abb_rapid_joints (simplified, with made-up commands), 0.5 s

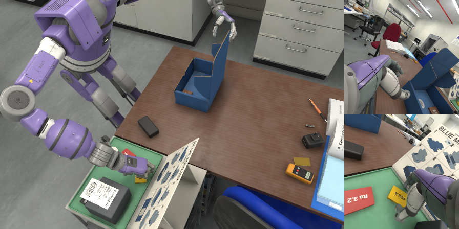R joints 42 86 -52 98 107 -19 -40, 412 -414 762, 1 -1 -100, 87 49 0, 36, tips 15 12 112, 15 82 113, 6 44 74, -10 40 66. L joints -35 114 2 89 53 53 102, 461 324 892, 3 -91 -42, -100 -4 1, 52, tips 15 -14 124, 21 -81 126, 4 -80 125, -12 -81 122. Torso joints 410. Base. Camera 768 -765 1771, -29 52 -80, 90 44 -4
T_ROB_R: MoveAbsJ [42.3,85.8,-52.3,97.5,107.4,-19.2,-39.8], v10, fine, tool0;
T_ROB_R: g_MoveTo 36.1;
T_ROB_R: Set_thumb [14.9,11.7,112.0];
T_ROB_R: Set_index [15.0,81.9,113.1];
T_ROB_R: Set_middle [6.3,43.6,74.5];
T_ROB_R: Set_ring [-10.0,40.4,65.8];
T_ROB_L: MoveAbsJ [-35.1,114.3,2.0,89.1,52.9,53.1,102.1], v10, fine, tool0;
T_ROB_L: g_MoveTo 51.9;
T_ROB_L: Set_thumb [15.1,-13.5,124.2];
T_ROB_L: Set_index [20.6,-80.7,125.6];
T_ROB_L: Set_middle [3.6,-80.1,124.7];
T_ROB_L: Set_ring [-12.0,-80.7,121.7];
Set_torso [410.4];
Set_base [0.0,0.0,0.0];

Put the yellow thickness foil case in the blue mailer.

T_ROB_R: MoveAbsJ [41.7,84.6,-52.5,96.3,107.9,-18.6,-41.2], v10, fine, tool0;
T_ROB_R: g_MoveTo 36.2;
T_ROB_R: Set_thumb [14.5,11.7,112.0];
T_ROB_R: Set_index [14.7,82.2,113.3];
T_ROB_R: Set_middle [6.3,43.7,74.6];
T_ROB_R: Set_ring [-10.0,40.3,66.6];
T_ROB_L: g_MoveTo 51.7;
T_ROB_L: Set_thumb [15.3,-14.0,124.2];
T_ROB_L: Set_middle [3.7,-80.4,124.6];
T_ROB_L: Set_ring [-12.0,-80.9,121.7];
Set_base [0.1,0.2,0.0];
